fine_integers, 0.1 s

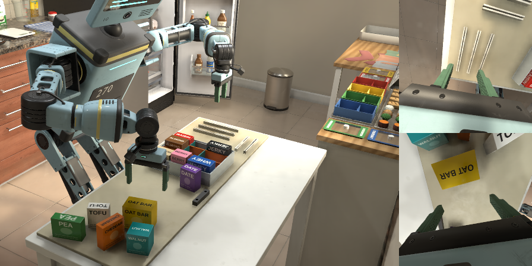R 525 -361 125, 0 0 -100, -98 -22 0, 108. L 434 351 168, 0 0 -100, -1 -100 0, 56. Base. Camera 1202 -1352 876, -41 81 -43, 88 47 5
52474,-36121,12491,-24529,19621,79,10809,43390,35127,16812,31392,-133,13,5602,0,0,0

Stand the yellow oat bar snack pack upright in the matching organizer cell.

53923,-40862,12411,-24772,19301,19,10809,43365,35123,16783,31396,-132,8,5602,-3,-2,0
